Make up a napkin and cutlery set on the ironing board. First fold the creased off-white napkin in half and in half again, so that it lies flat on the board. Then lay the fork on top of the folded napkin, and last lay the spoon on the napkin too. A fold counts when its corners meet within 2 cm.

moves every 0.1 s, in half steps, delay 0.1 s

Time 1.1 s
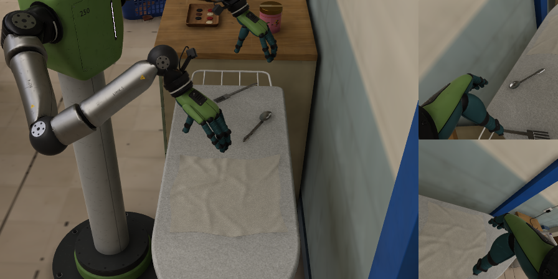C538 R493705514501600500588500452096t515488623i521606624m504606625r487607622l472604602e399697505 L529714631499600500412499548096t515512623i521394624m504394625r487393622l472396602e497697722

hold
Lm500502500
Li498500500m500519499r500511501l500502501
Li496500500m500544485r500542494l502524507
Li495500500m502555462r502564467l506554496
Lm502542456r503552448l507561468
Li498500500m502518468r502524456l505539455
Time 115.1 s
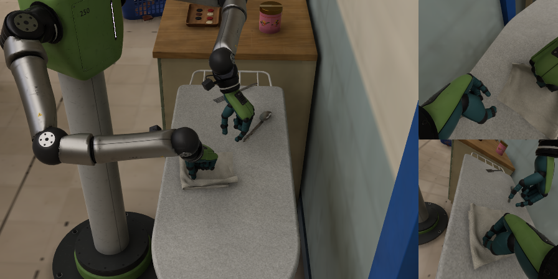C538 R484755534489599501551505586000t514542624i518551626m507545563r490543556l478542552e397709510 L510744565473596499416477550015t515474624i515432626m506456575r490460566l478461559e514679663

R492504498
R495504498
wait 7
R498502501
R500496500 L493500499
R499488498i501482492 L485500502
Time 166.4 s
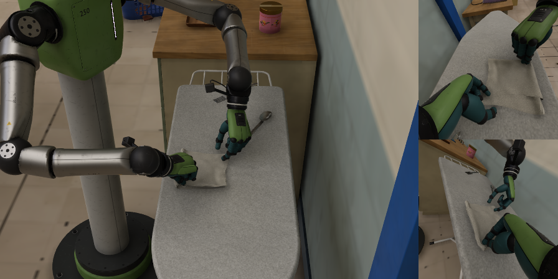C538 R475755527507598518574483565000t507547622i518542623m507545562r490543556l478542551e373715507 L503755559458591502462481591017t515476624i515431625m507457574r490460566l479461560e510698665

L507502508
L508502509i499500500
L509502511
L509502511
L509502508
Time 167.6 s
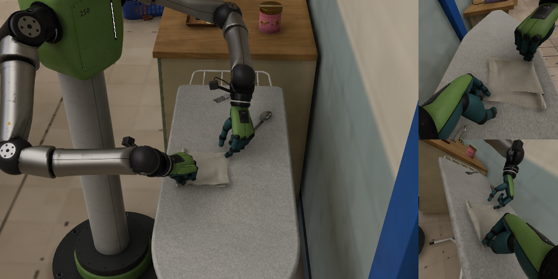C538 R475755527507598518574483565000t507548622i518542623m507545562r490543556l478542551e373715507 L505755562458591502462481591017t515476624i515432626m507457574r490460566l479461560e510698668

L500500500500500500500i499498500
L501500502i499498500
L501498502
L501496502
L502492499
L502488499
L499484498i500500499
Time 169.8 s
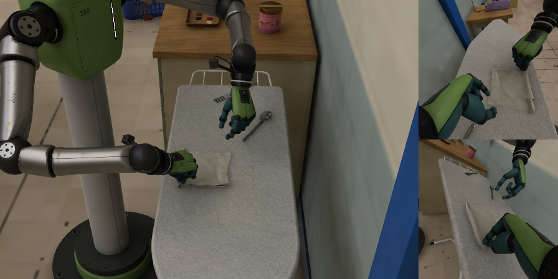C538 R475753527507598518574483565000t507548622i518542622m507545562r490543556l478542551e373714507 L505738562458591502462481591018t515476624i515430625m507457574r490460566l479461560e512691669

R500474500
R500464500t508495502i499508503m500500501
R499456498m500499505r500499504l501499503
R500454500500502500500m500498507r500498506l501498505
R500470500i499505502m500499508r500498507l501498506
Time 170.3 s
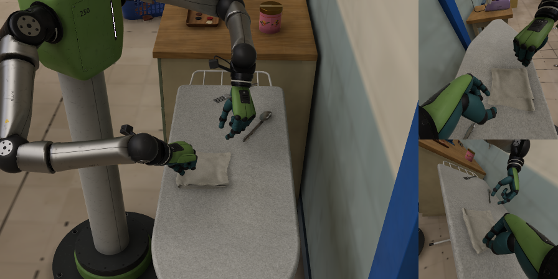C538 R475744527507598518574483565000t508545623i518545624m507544565r490542558l478541553e373712506 L505738562458591502462481591018t515476624i515430625m507457574r490460566l479461560e512691669

R500490500m500500506r500499505
Rt506497502r500500503l500500503
Ri499506502m500500502r500500502l500500502
Ri500506502
Rt506497501m500500501
Rt506496501r500500501
Rt505496501i500506502
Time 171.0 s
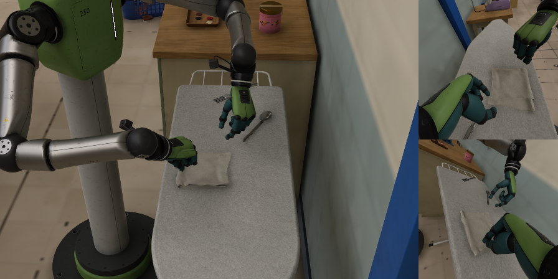C538 R475741527507598518574483565000t508545622i518546624m507544574r490540566l478539559e373710505 L505738562458591502462481591018t515476624i515430625m507457574r490460566l479461560e512691669

Ri501505502
Rt505498501
Ri501504502r500500499
Rt504499500m500500499l500500499
Rt504498500m500500498r500500498
Rt503497501i500505502m500500499r500500499
Rt503498501i500504502
Ri501504501m500500499r500500499l501500499
Rt503499500i501503501m500500498r500500498l501500498
Rt503498501i501504502
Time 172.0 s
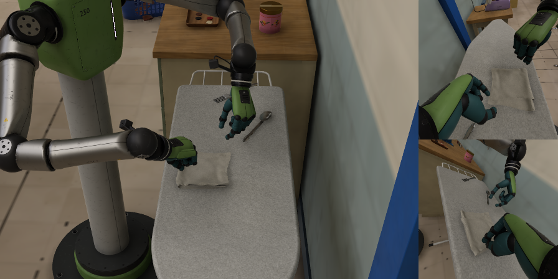C538 R475741527507598518574483565000t509545622i520545624m507544572r490540564l479539558e373710505 L505738562458591502462481591018t515476624i515430625m507457574r490460566l479461560e512691669

hold
Rt503499501i501504502
R500500504t503499500m500500499r500501499
R504502519l500501499
R508504539i500501500m500500498r500501499
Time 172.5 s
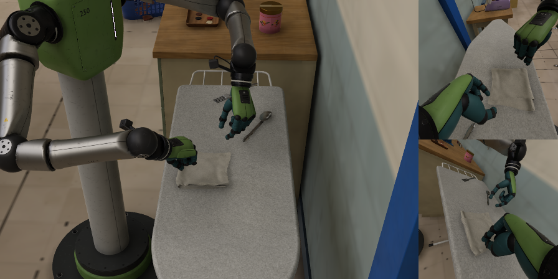C538 R475741528507598518574483565000t510545622i521548625m507544570r490541562l479539557e373710505 L505738562458591502462481591018t515476624i515430625m507457574r490460566l479461560e512691669

R512508565t502500500m500500499r500500499
R516512581r500500499l500500499 L500504500
R525516585 L497516499
R534520580i500503501m500500499 L496528498
R538524575 L494538497e497510495
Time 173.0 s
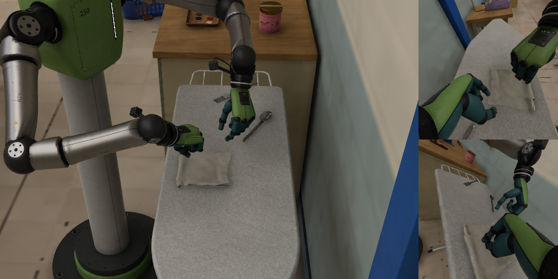C538 R480744547507598518574483565000t510544622i521546624m507544569r490541561l478540555e378715508 L505740562458591502462481591018t515476624i515430625m507457574r490460566l479461560e512692669

R538528566 L494542497
R526532545e528514516 L495544498
R513532523 L495542498
R505526509 L496534498
R500520504 L499524498
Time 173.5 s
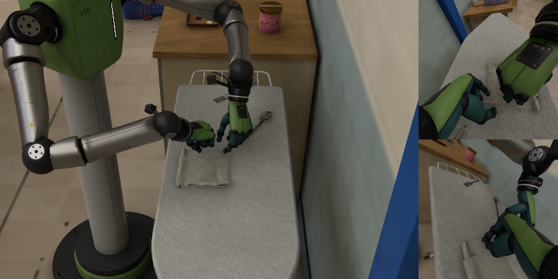C538 R487752559507598518574483565000t510544622i521547624m507544568r490541561l478540555e387719513 L503751561458591502462481591018t515476624i515430625m507457574r490460566l479461560e511696668

hold
L498504501
Ri501502501
L500500500503500501500
hold
L500500500500500500500
